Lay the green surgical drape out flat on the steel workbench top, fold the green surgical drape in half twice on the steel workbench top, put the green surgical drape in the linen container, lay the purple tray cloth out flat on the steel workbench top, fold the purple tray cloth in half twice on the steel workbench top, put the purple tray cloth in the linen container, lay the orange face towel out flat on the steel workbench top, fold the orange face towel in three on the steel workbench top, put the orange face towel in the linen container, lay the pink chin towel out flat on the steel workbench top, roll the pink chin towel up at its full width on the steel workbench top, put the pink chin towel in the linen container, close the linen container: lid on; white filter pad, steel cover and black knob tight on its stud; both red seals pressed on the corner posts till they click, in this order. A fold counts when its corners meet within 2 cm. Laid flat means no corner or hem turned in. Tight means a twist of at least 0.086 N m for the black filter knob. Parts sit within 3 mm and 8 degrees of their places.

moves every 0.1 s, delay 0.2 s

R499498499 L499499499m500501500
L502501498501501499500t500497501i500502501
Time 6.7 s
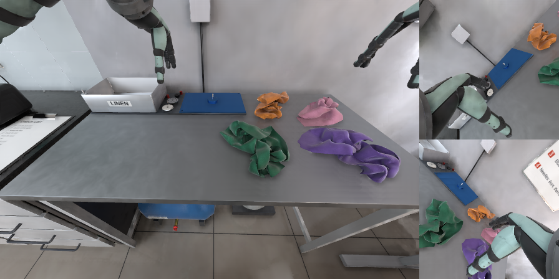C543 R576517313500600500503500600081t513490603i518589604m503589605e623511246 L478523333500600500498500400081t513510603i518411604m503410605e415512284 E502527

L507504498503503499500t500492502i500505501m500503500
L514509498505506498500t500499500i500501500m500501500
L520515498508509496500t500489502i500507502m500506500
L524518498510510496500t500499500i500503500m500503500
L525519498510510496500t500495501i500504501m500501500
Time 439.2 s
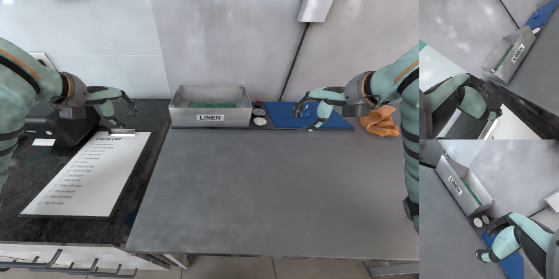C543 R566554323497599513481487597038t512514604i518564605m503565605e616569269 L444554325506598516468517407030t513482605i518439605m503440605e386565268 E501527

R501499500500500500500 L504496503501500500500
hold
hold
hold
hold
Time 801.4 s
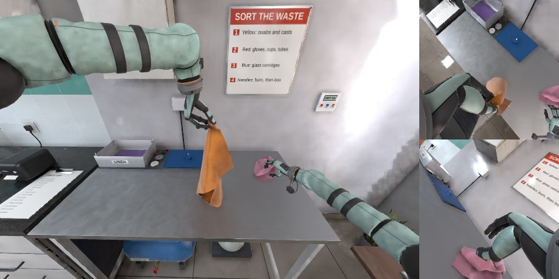C529 R578619384473583549459444572030t513518604i518561605m504561605e615588275 L502540349572568514569428494001t507473606i517460605m503458607e435500290 E501527

R489477458500486501500t500498500i500501500m500501500
R489477455499485500500m500501500
R489480458499487500500i500501500m500501500
R491485468500490501500e510492485
R494490480500494501500e506495492
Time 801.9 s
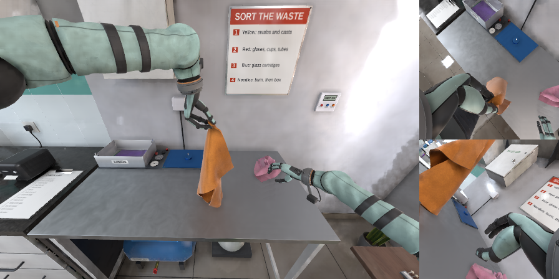C529 R572606360461583540440444558033t512516604i518562605m504562605e627583259 L502540350572568514569428494001t507473606i517460605m503458607e435500290 E501527

R497495491499497501500
hold
hold
hold
hold
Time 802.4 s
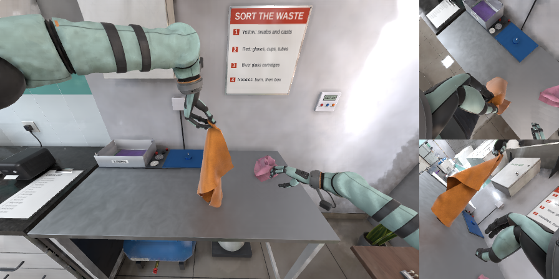C529 R570603353457583536437444553034t512516604i518562605m504562605e629582257 L502540350572568514569428494001t507473606i517460605m503458607e435500290 E501527

hold
hold
hold
hold
hold
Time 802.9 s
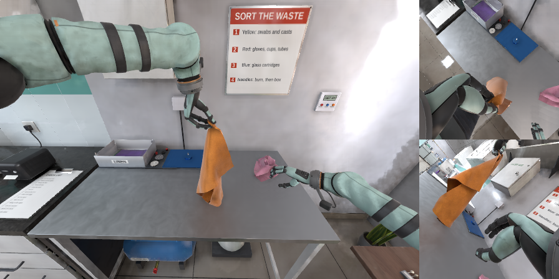C529 R570603353457583536437444553034t512516604i518562605m504562605e629582257 L502540349572568514569428494001t507473606i517460605m503458607e435500290 E501527

hold
hold
hold
hold
hold
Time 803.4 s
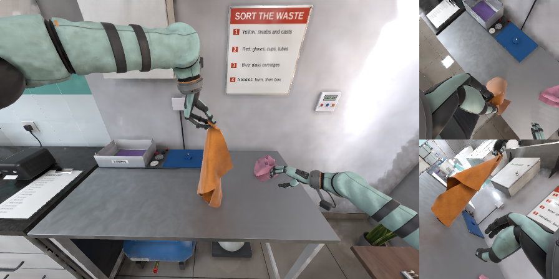C529 R570603353457583536437444553034t512516604i518562605m504562605e629582257 L502540349572568514569428494001t507473606i517460605m503458607e435500290 E501527

hold
hold
hold
hold
hold
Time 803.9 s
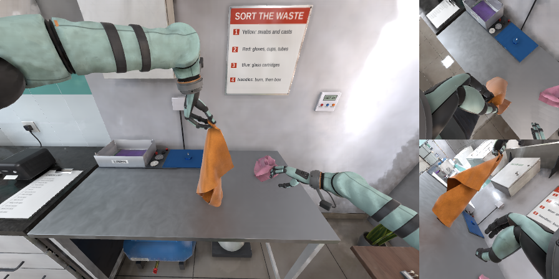C529 R570603353457583536437444553034t512516604i518562605m504562605e629582257 L502540350572568514569428494001t507473606i517460605m503458607e435500290 E501527

hold
hold
R497496501498500501500
R494493503494500502500
R489490505490499503500
R485488506488499504500
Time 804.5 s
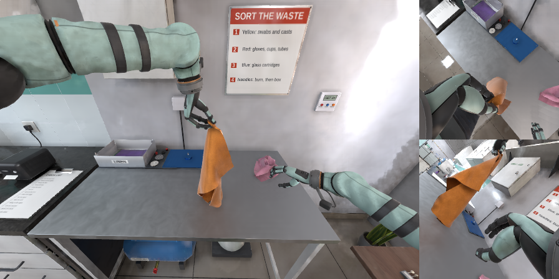C529 R569603354456583534437444555034t512516604i518562605m504562605e628580259 L502540350572568514569428494001t507473606i517460605m503458607e435500290 E501527

R484488507486499504500
R485488507486499505500i500499500
R485488506486499505500
R484488506486499505500
R485489505486499505500
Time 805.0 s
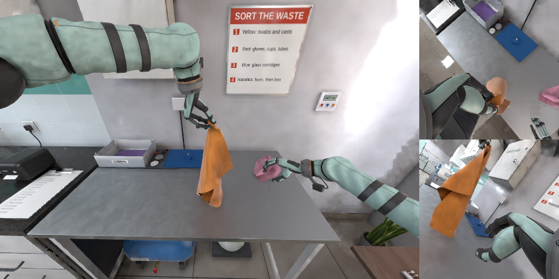C529 R562598357449585514440453565034t512516604i518562605m504562605e625575268 L502540349572568514569428494001t507473606i517460605m503458607e435500290 E501527

R485490505486499505500
R485490504486499505500t500501500m500499500
R484490503486499505500
R485492502486499505500
R486493501486499505500
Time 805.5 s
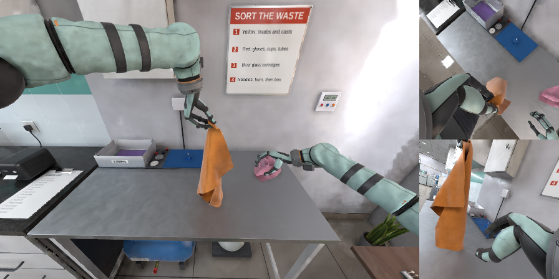C529 R553593360440579487442469576033t512516604i518562605m504562605e618571280 L502540349572568514569428494001t507473606i517460605m503458607e435500290 E501527

R486492500487500507500e486504513
R486492500487500508500e485510511
R486493500487499508500e484511511
R486494499488499508500e485512510
R486494499488500508500e485511509
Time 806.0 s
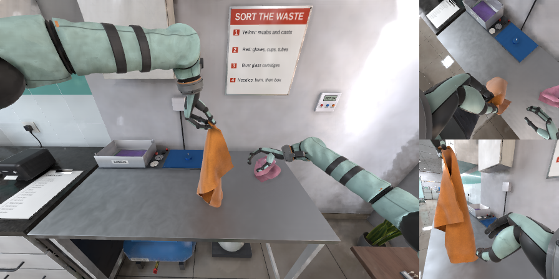C529 R546590360432566469444481581032t512517604i518562605m504562605e612573285 L502540349572568514569428494001t507473606i517460605m503458607e435500290 E501527

R486494500487500508500e484511509
R486494499487500508500e483511508
R486495498487500508500e484512507
R487495498488499508500e484511507
R487497498488499508500e483512506
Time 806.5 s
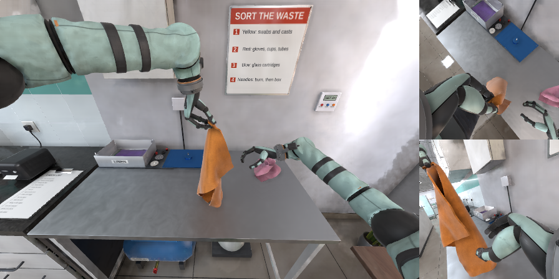C529 R538587360423543453445495584032t512517604i518562605m504562605e603580290 L502540349572568514569428494001t507473606i517460605m503458607e435500289 E501527

R486496499487500508500e483512505
R486497498487500508500e484512504
R487499497490500507500e487512502
R488499496493500505500e489510501
R487499494496500503500e490510499
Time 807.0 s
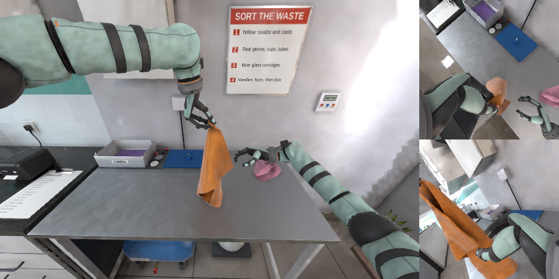C529 R531586359419520445444506583032t512517604i518562605m504562605e597585292 L502540349572568514569428494001t507473606i517460605m503458607e435500290 E501527

R486500491e492511498
R487500490e495510497
R488501489
R491500491
R494500493
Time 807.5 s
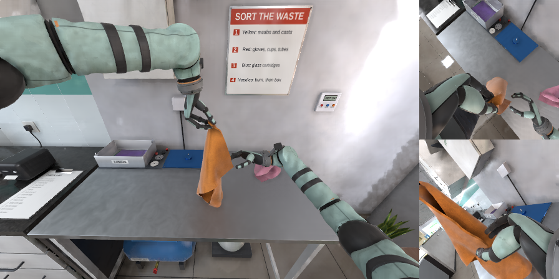C529 R525586356418512443444509582032t512517604i518562605m504562605e593591290 L502540349572568514569428494001t507473606i517460605m503458607e435500290 E501527

hold
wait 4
Rt500501500i500499500
R499499498t501506499i500496499m500498499
Rt500502500i500498500m500498500
Rt500504500i500497500
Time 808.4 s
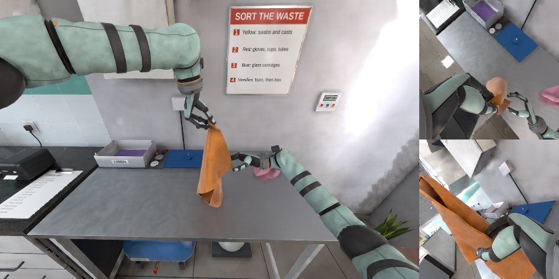C529 R522587353418512443444509582032t512517604i518561605m504562605e593593289 L502540349572568514569428494001t507473606i517460605m503458607e435500290 E501527

Rt500509499i500494499m500497500
Rt500501500i500499500m500499500
Rt500505499i500496499m500497499
R499498498t500500501i500498501m500496500
R498498498t500505501i500492501m500490501
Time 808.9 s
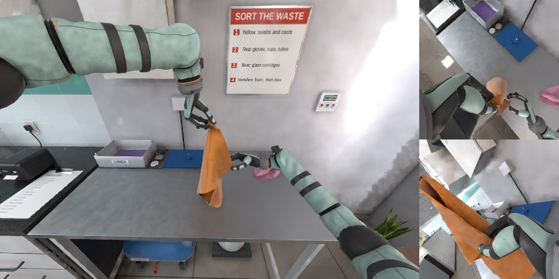C529 R522587353418512443444509582020t513524604i518556605m504558605e593594289 L502540349572568514569428494001t507473606i517460605m503458607e435500290 E501527

R498499498t500499500i500501500m500501500
Rt500507498i500495498m500498499
Rt500503500i500497500m500496500
Rt500502501i500497501m500496501
R499498498t500500501i500498501m500496500
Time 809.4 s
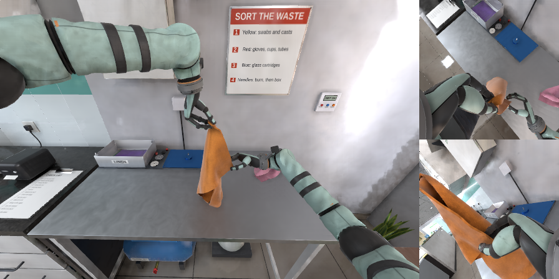C529 R521587353418512443444509582010t513529603i518550604m504553605e593594289 L502540349572568514569428494001t507473606i517460605m503458607e435500290 E501527

Rt500503501i500495500m500495500
Rt500504500i500494500m500494500
Rt500505500i500494500
Rt500506500i500493499m500494500
Rt500507500i500492498m500494500
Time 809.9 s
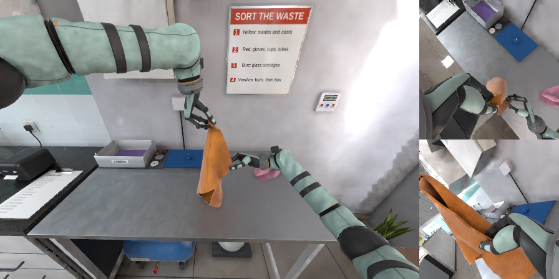C529 R521587353418512443444509582003t513530605i518546606m504546606e593594289 L502540349572568514569428494001t507473606i517460605m503458607e435500290 E501527

Rt500504499m500493499
Rt500511497m500496498
Rt501519494i498489496m500494496
Rt502527491i498486494m501492495
Rt502527490i498485493
hold
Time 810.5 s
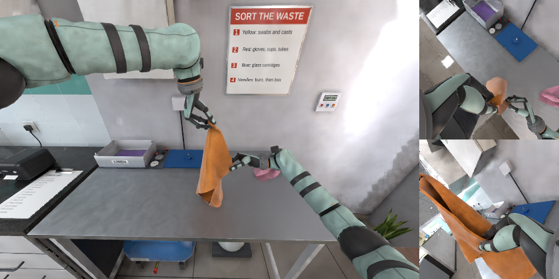C529 R521587353418512443444509582001t512529606i518543606m503543606e593594289 L502540349572568514569428494001t507473606i517460605m503458607e435500290 E501527

Ri500484493
hold
hold
hold
hold
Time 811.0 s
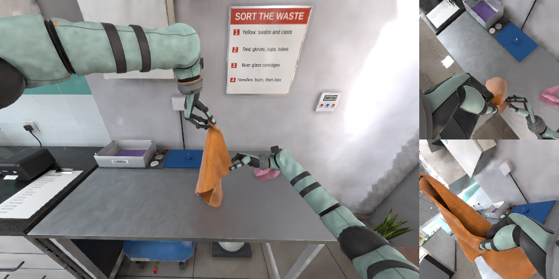C529 R521587353418512443444509582000t513530606i518543606m505543606e593594289 L502540349572568514569428494001t507473606i517460605m503458607e435500290 E501527

Ri497485493
R500499498
hold
hold
hold
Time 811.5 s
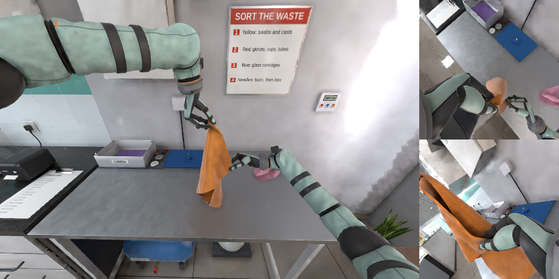C529 R521587353418512443444509582000t512530606i518543606m505543606e593594288 L502540349572568514569428494001t507473606i517460605m503458607e435500290 E501527

hold
hold
hold
hold
hold
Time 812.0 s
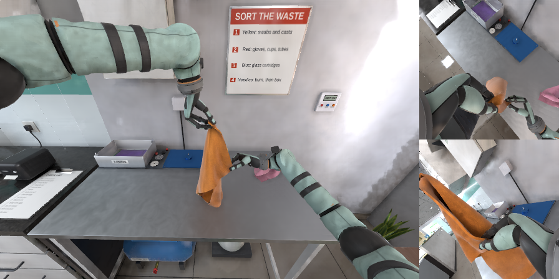C529 R522587353418512443444509582000t512530606i518543606m505543606e594594288 L502540349572568514569428494001t507473606i517460605m503458607e435500290 E501527

hold
hold
hold
hold
hold
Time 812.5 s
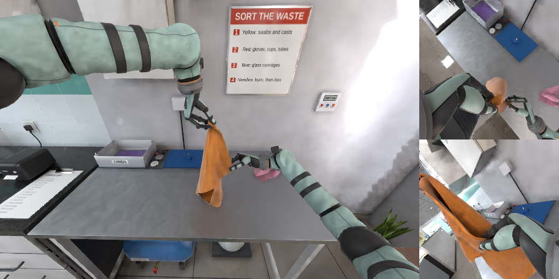C529 R522587353418512443444509582000t512530606i518543606m505543606e594594288 L502540349572568514569428494001t507473606i517460605m503458607e435500290 E501527

hold
hold
hold
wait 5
R501494498502500498500 L495498499500501500500
R502489499504501495500 L490499499501503502500
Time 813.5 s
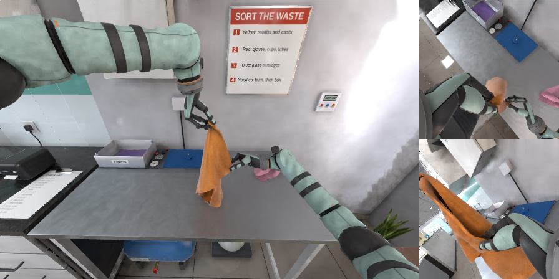C529 R522587353418512443444509582000t512530606i518543606m505543606e594594288 L502540349572568514569428494001t507473606i517460605m503458607e435500290 E501527

R503483499506503492500 L485500499502505503500
R505479499508503490500 L481501500502506504500
R505476499508503489500 L481502500502506505500
R504475499509504489500 L483504500502507505500
R503476499509504489500 L485506500502507505500
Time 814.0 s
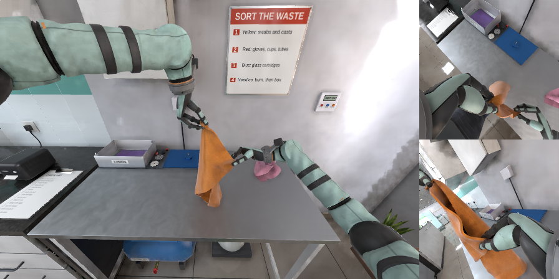C529 R524580353419529449448507585000t512530606i518543606m505543606e598589289 L495541350569572510572432487001t507473606i517460605m503458607e431500289 E501527

R502475499509503488500 L487506500502507505500
R502474499509503488500 L490507499502507505500
R501474498509504489500 L493508499502507504500
R499475497508504489500 L496508499504507504500
R498474497508504488500 L498509499505508504500
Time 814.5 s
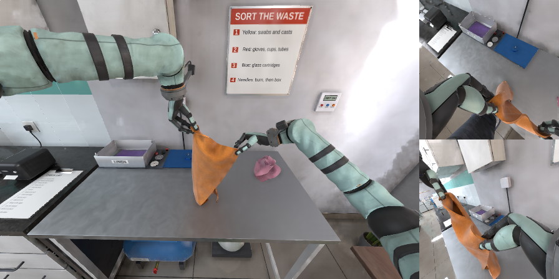C529 R526568354425554461456503590000t512530606i518543606m505543607e604576291 L488546350563578504576440474001t508473606i517460605m503458607e427502289 E501527

R498474498508505488500 L499511499506509503500
R497474498507506488500 L500514499507510503500
R495474498507506488500 L502517498508511503500
R494473497507506488500 L503520497508511502500
R494472497507506489500 L505523497508510502500
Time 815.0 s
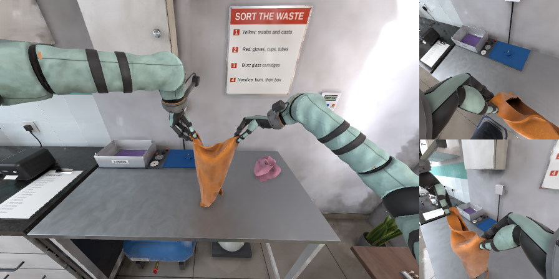C529 R526553354438576479466498594000t512530606i518543606m505543607e606557294 L488554350558582502573450453001t508473606i517460605m503458607e422505290 E501527

R493472497507506488500 L507524497508510502500
R492473498507506488500 L508525497508511502500
R491474498506505489500 L509525498508511502500
R492479497505504491500 L508520498506508502500
R495485498504503494500 L506513498504505501500
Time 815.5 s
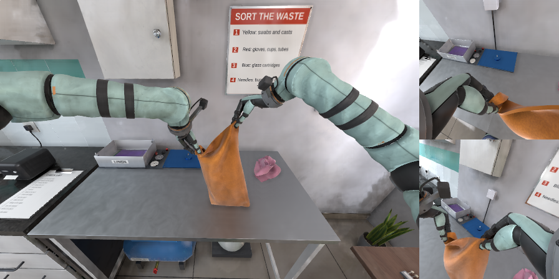C529 R523541354453588494475493597000t512530606i518543606m505543607e602544296 L491567350555584503564461434002t509473606i517460605m503458607e420510293 E501527

R498491498 L503506498
R500496498501501499500 L501501499
hold
hold
hold
